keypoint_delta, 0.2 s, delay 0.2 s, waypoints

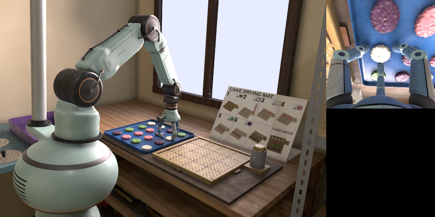R 47 517 1338, -1 100 0, -32 0 95, 59, tips 0 -38 147, 33 19 147, -32 19 146. Base. Camera 1349, 1 26 96, 100 -2 0

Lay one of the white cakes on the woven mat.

R500499500491501526508501474t500513500i489494500m510494500 B499500500
